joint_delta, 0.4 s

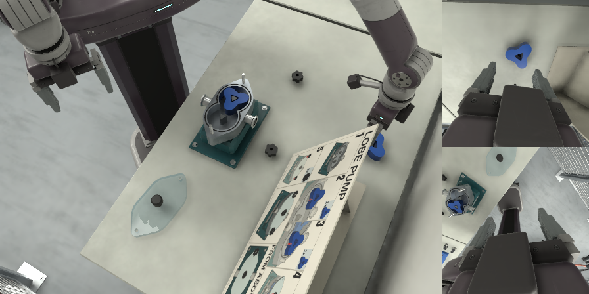R joints -9 3 11 132 0 34 9, 318 -146 333, 0 0 -100, 0 -100 0, 94. L joints 30 71 15 50 0 44 0, 513 447 86, -1 -1 -100, 50 -87 0, 80. Torso joints 895. Base. Camera 852 -23 943, -46 11 -88, 38 92 -8

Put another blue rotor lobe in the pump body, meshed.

R500500500500500500501500 L498580470431499513502500 B500500500
